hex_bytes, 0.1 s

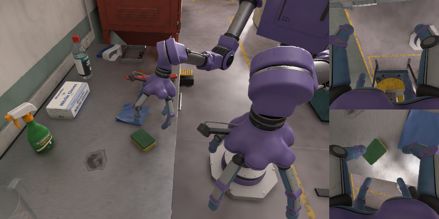R -48 601 626, -24 94 -22, 69 33 64, 131, tips 0 -75 179, 76 0 179, 0 75 179, -75 0 179. L 199 450 263, 7 100 -5, -58 8 81, 195, tips 0 110 179, 110 0 179, 0 -110 179, -110 0 179. Camera 702, 1 67 74, 100 -1 0

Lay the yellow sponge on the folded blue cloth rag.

7DB78984677E8087EB53F800800800800800800800800800800800800800800800800800800000800800800800800800800800800800800800
